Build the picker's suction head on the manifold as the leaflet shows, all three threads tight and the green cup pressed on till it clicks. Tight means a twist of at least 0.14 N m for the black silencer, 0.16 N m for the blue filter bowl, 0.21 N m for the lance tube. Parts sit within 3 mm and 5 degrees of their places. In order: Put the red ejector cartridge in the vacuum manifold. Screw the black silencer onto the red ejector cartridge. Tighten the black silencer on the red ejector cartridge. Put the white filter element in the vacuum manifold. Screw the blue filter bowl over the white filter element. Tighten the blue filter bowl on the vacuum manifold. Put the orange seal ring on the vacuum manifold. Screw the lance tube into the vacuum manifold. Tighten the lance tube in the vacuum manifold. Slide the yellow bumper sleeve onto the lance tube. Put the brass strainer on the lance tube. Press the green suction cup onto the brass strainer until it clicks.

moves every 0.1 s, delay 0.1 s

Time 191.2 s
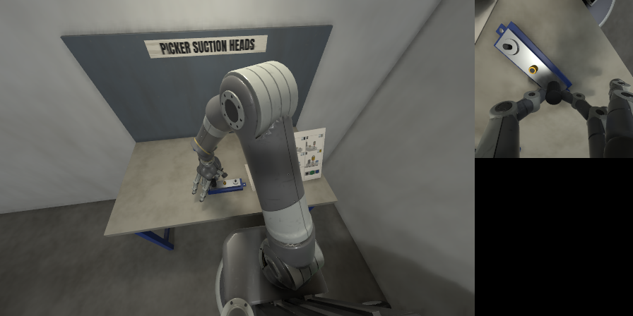C551 R469681358500600500438500422023t500475675i530608670m500522677r470605672e509535310 E493552

R499499500500554500500i500497501r500496502e485500489
R499499500500553500500i500494503r500496502
R499499501501553500500i500493504
R499499501500554500500i500493504
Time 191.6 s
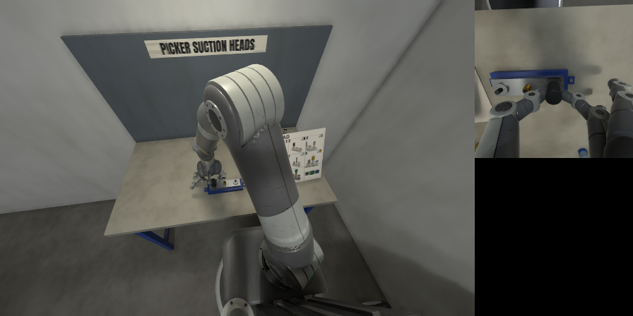C551 R469681358500600500400500504023t500475675i530605672m500522677r470597676e503535306 E493552

R499499501500554500500
R499499501500553500500
R500499501500554500500
R500499501500554500500e483503487
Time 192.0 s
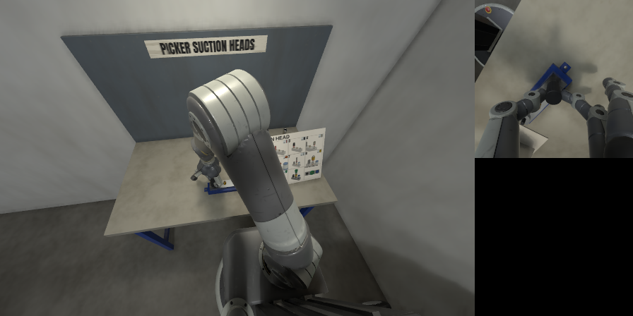C551 R469681359500600500436500576023t500475675i530598675m500522677r470595677e497536302 E493552

R500499500501553500500
R500499500501554500500
R501499500500554500500
R501499500500553500500
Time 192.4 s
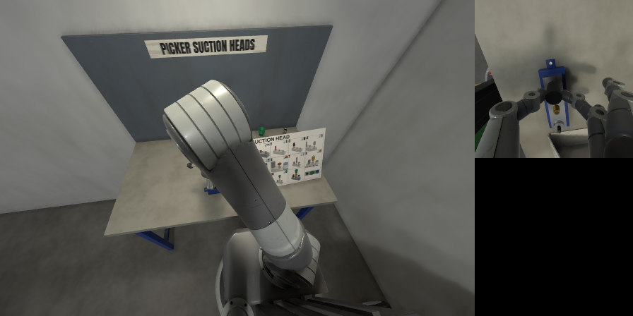C551 R469681359500600500514500599023t500475675i530598675m500522677r470595677e490537297 E493552

R501500500500554500500
R501500500500554500500e480509485
R501499500500553500500
R501499500500553500500
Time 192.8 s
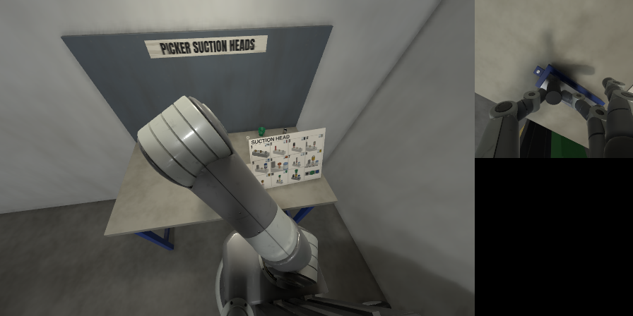C551 R469681359500600500583500556023t500475675i530598675m500522677r470595677e482541291 E493552

R501500499500554500500
R501500499500554500500
R500499499500554499500
R500499499500553499500e474521481
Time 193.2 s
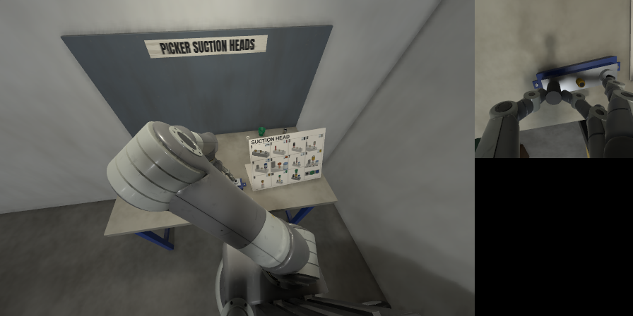C551 R470681358500600500597500476023t500475675i530598675m500522677r470595677e473546285 E493552

R500500499500553500500
R499500499500553500500
R499499499500552500500
R499499499500543500500
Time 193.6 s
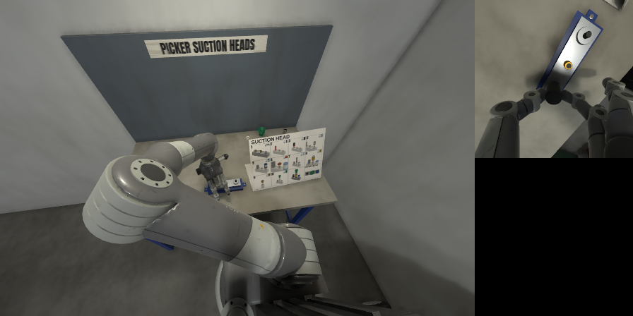C551 R469681358500600500548500412023t500475675i530598675m500522677r470595677e462556277 E493552

R500500500500530500500
R500500500500516500500
hold
hold
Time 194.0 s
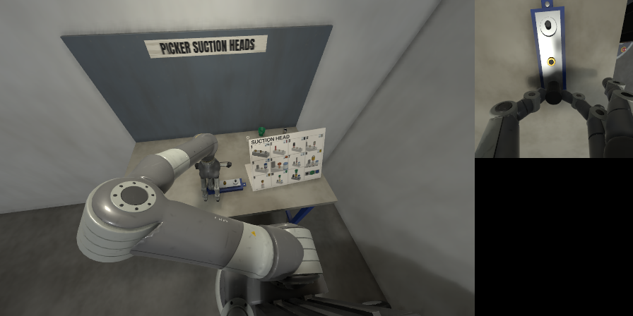C551 R469681358500600500502500400023t500475675i530598675m500522677r470595677e456563273 E493552

Rt500517494i500499500m500475490
Rt500506498m500491497
Rt500499500i500501500m500501500
Rt500498500i500501500m500502500
Rt500497500m500503500
Rt500496500m500504500
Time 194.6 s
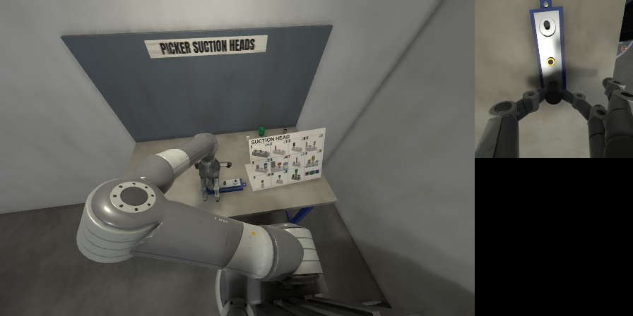C551 R469681358500600500501500400027t500473675i530598675m500523677r470595677e456563273 E493552

Rt500494500i500513492m500506500r500515492
Ri500519488m500506501r500522487
R501499500i500520487r500522486
Ri500514490r500515489
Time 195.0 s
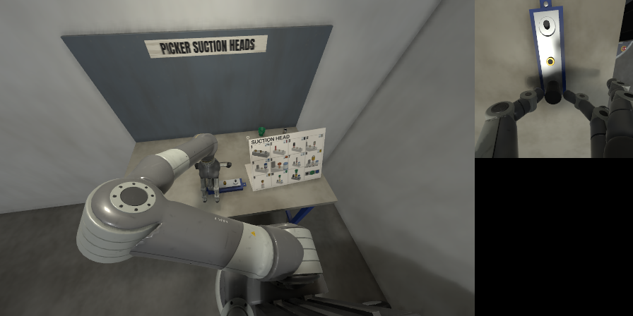C551 R469681358500600500501500400038t500468675i530608670m500529677r470607670e456563273 E493552

R501500500500498500500i500509493r500510492
R500500501500487500500
R500500501500473500500i500503497
R501500501500459500500r500502498
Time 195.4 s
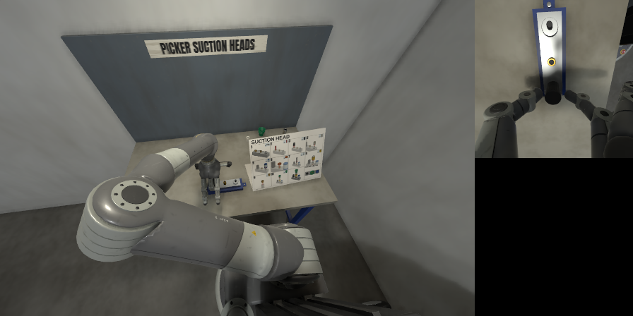C551 R469681358500600500510500400041t500466675i530623659m500531678r470623659e458562274 E493552

R502500500500450500500
R501499500500447500500
R500499500500446500500
R500499501500446500500
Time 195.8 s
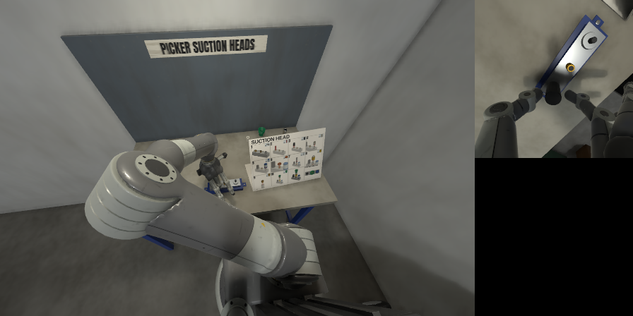C551 R470681358500600500573500431041t500466675i530624657m500531678r470624657e466552280 E493552

R500500501500447500500
R500500500500447500500
R500499500500447500500
R500499501500446500500
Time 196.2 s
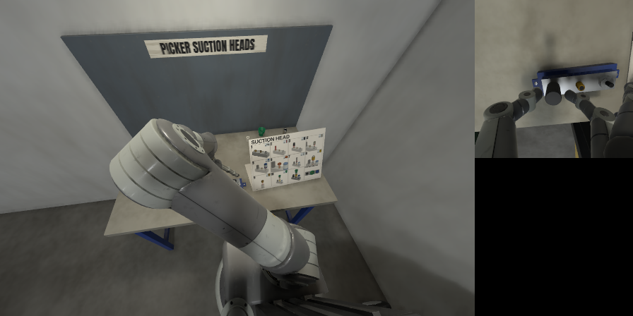C551 R469681358501600500600499508041t500466675i530624657m500531678r470625657e477544287 E493552

R500500501500446500500e518491514
R500500500499447500500
R500500500499447500500
R500499501500447501500
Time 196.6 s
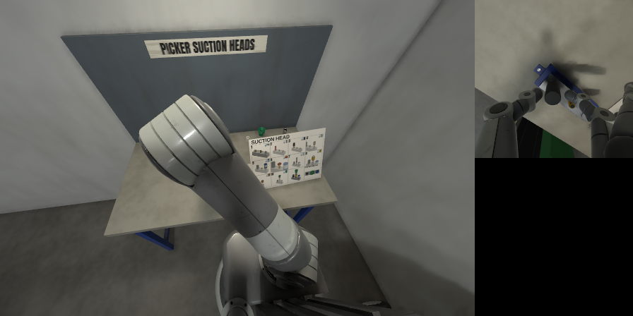C551 R469681359501600500560500580041t500466675i530624657m500531678r470625657e485539294 E493552

R499499500500447501500
R500500499500447500500
R500500500500447500500
R500500500500447500500e511498509
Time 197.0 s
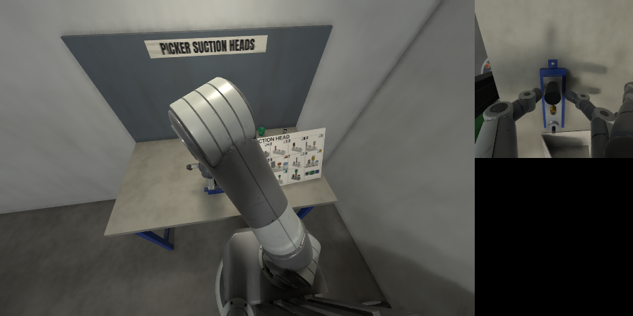C551 R469681359500600500482500598041t500466675i530624657m500531678r470625657e493537299 E493552

R500500500500447500500
R499500499500447499500
R500499500500447500500
R500499500500446500500
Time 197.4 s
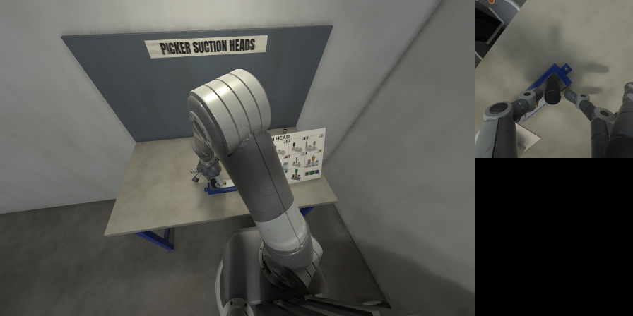C551 R469681359500600500415500553041t500466675i530624657m500531678r470625657e499536303 E493552

R501500499500447500500
R500501499500447500500
R500500499500447500500
R501500499500447499500e510500507
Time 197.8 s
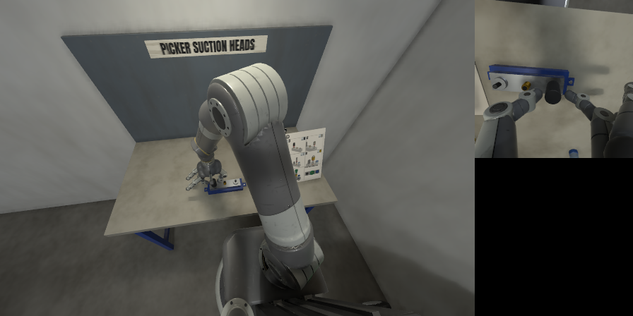C551 R469681358500600500404500472041t500466675i530624657m500531678r470625657e506535308 E493552

R501500500500447500500
R500500500499446500500
R501500500500448500500
R501500500500458500500
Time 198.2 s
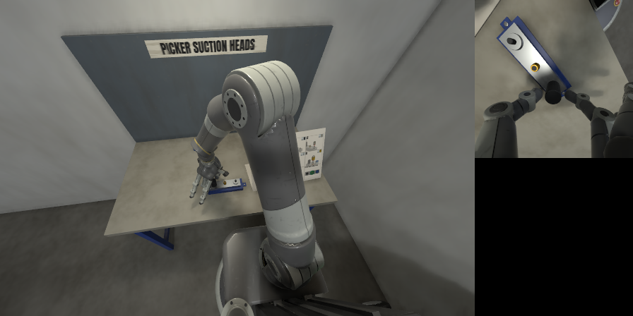C551 R469681358500600500456500410041t500466675i530624657m500531678r470625657e511535312 E493552

R500500499500470500500
R500500500500484500500
R500500500500495500500
hold
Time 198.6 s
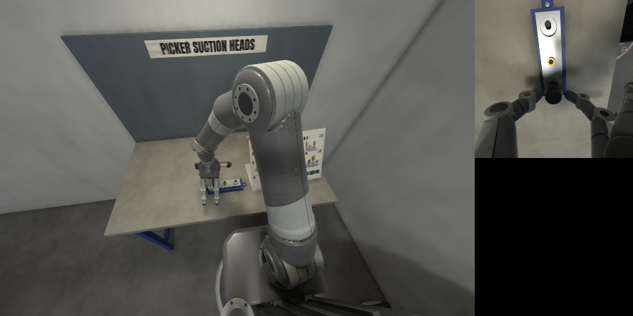C551 R469681358500600500504500400041t500466675i530624657m500531678r470625657e515535315 E493552

hold
Rt500503500m500496500
Rt500511500m500488500
Rm500488500
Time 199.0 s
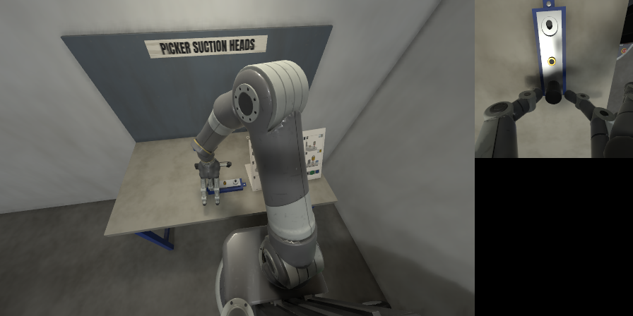C551 R469681358500600500504500400041t500467675i530624657m500531678r470625657e515535315 E493552

Rt500510500m500495500
Rt500502499m500494498
Rt500511496i500495505m500480492r500494505
Rt500519492i500493506m500468485r500493506
Rt500522491i500493506m500465483r500492506
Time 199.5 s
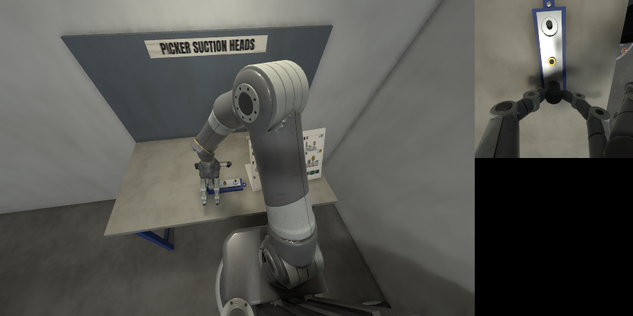C551 R469681358500600500504500400025t500474676i530624658m500522678r470624658e515535315 E493552

R501500500500502500500t500523491i500492506m500465483r500492506
R500499500500515500500i500492506r500492506e494499495
R500499500500530500500t500523491i500492506r500492505
R500500500500543500500i500492505r500492505
